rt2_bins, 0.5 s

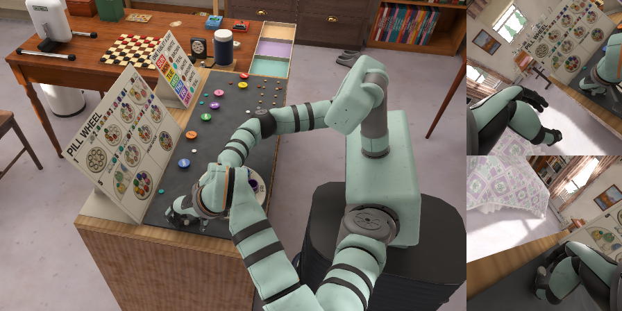R 577 175 7, 2 -1 -100, 94 34 2, 6, tips 15 25 90, 15 52 92, 5 36 60. L 510 300 209, 0 0 -100, -100 7 0, 45, tips 13 -11 105, 18 -69 106, 3 -68 105. Camera 325 713 881, 15 -68 -72, -98 -22 1

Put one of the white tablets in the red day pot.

0 109 113 156 126 133 132 242 128 128 128 128 127 127 128 128 126 128 128 128 128 128 128 111 128 128 128 128 128 128 128 128 128
